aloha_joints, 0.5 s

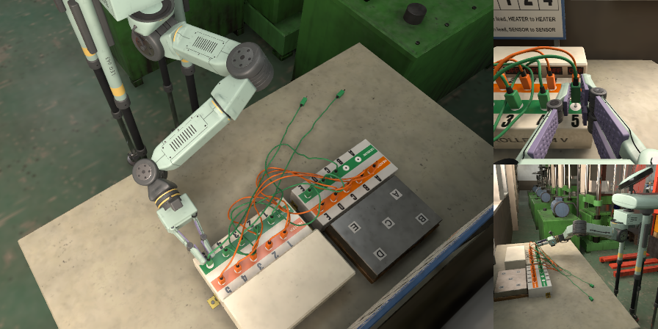R joints -20 107 112 118 -19 -87 63, 822 -239 101, 98 0 -21, 0 -100 0, 13. Torso joints 619. Base. Camera 1114 -344 1009, -41 32 -86, 60 80 1
[-0.343, 1.870, 1.946, 2.051, -0.326, -1.522, 1.106, 0.11, 0.619, 0.000, 0.000, 0.000]

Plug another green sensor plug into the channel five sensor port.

[-0.338, 1.860, 1.957, 2.048, -0.316, -1.526, 1.100, 0.00, 0.619, 0.000, 0.000, 0.000]
